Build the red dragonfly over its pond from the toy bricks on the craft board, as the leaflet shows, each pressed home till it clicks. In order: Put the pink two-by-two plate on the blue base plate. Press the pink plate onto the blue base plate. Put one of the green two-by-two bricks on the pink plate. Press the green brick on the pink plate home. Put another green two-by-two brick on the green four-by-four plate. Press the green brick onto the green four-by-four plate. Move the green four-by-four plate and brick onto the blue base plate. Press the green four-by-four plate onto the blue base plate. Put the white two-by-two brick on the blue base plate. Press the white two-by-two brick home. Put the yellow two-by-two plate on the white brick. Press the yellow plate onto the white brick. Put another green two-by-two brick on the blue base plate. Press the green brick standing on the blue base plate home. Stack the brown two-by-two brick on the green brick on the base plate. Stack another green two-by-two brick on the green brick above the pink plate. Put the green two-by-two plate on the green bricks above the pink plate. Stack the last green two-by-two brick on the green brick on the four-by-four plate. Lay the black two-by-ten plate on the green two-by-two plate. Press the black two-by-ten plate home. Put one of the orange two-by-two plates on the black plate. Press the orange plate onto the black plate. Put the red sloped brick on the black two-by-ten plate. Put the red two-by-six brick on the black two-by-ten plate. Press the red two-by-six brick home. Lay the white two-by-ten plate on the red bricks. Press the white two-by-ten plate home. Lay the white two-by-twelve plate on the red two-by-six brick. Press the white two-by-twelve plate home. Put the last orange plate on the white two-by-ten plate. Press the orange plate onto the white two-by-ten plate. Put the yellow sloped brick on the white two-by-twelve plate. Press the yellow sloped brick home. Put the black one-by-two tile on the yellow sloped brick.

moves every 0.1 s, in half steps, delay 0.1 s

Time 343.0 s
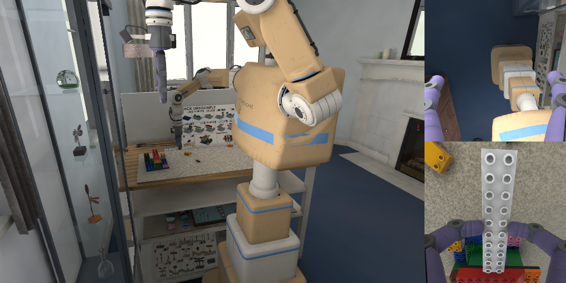C522 R447639579500600501530501405025t500479630i500521630e491541595 L470530399496600498476501597126t500575646i500426647e526475399

R400476451500498502500
R409480454
R422488461
R443502471
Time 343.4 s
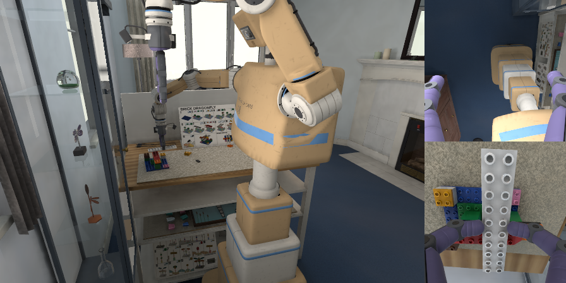C522 R426636570500600500531501405025t500479630i500521630e475541580 L470530399496600498476501597126t500575646i500426647e526475399

R463516481
R486518493
R498506498
hold
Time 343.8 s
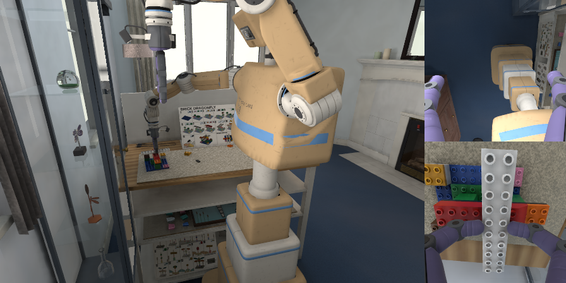C522 R419639566500600501531501405025t500479630i500521631e468545569 L470530399496600498476501597126t500575646i500426647e526475399

hold
hold
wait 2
R506496499
R508496498
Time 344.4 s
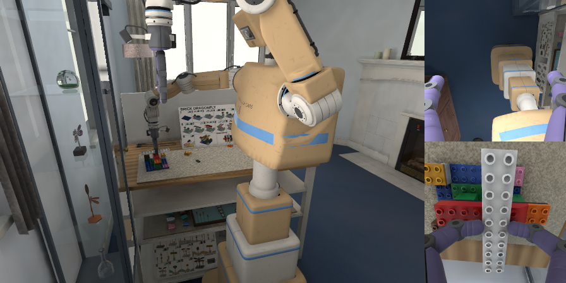C522 R419639567499600501531501405025t500479630i500521631e468545569 L470530399496600499476500597126t500575646i500426647e526475399

hold
hold
R502500502498500500500
R501504504496500499500
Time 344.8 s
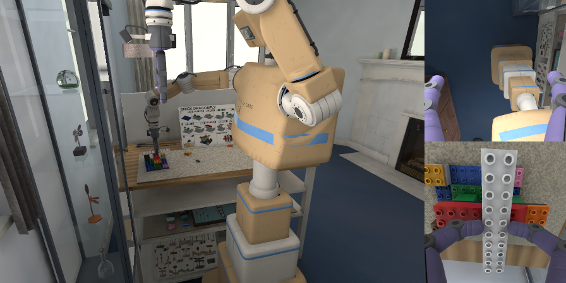C522 R419639566499600501531501405025t500479630i500521631e468545569 L470530399496600498476501597126t500575646i500426647e526475399

R502506502
R502506500
R504506499
R506504499
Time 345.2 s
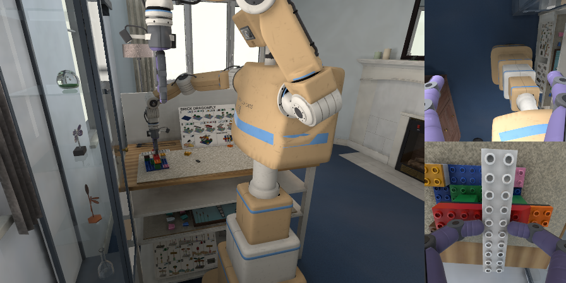C522 R419641567500600499531499405025t500479630i500521631e467546568 L470530399496600498476501597126t500575646i500426647e526475399

hold
R504498499
hold
hold
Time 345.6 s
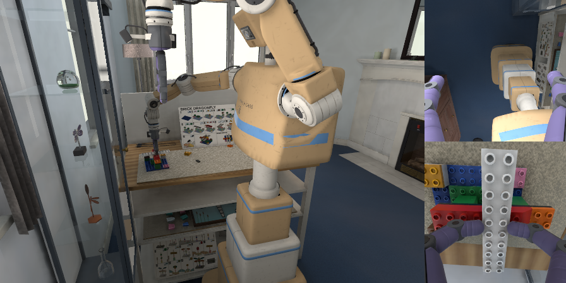C522 R419642567500600499531499405025t500479630i500521630e467547568 L470530399496600499476500597126t500575646i500426647e526475399

R504498497
R503498495
R503500495
R503502495
hold
